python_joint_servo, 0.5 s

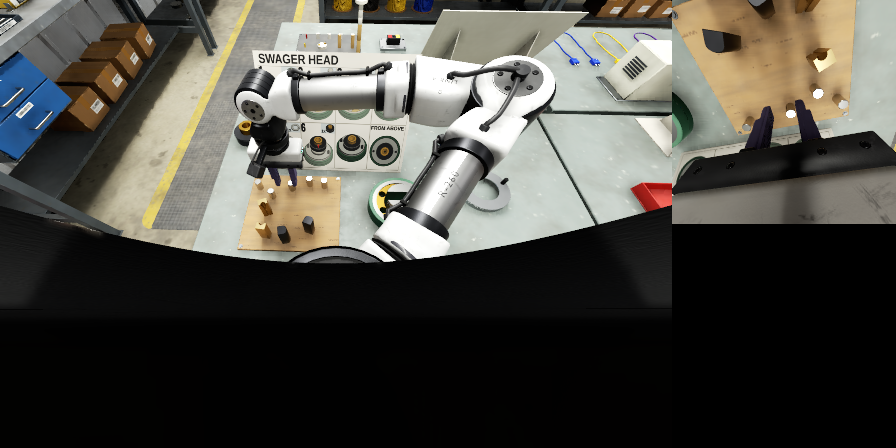R joints 45 105 -89 127 103 -82 84, 595 129 93, 0 -1 -100, 3 100 -1, 32. Torso joints 594. Base. Head 0 63. Camera 233 0 557, 45 0 -89, 0 -100 0
arm.servo_j([0.780, 1.830, -1.551, 2.222, 1.793, -1.436, 1.464])
arm.gripper.move(0.032)
torso.move(0.594)
base.move(0.000, 0.000, 0.000)
head.move(-0.001, 1.099)

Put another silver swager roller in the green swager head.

arm.servo_j([0.589, 1.786, -1.654, 2.124, 1.715, -1.391, 1.545])
torso.move(0.592)
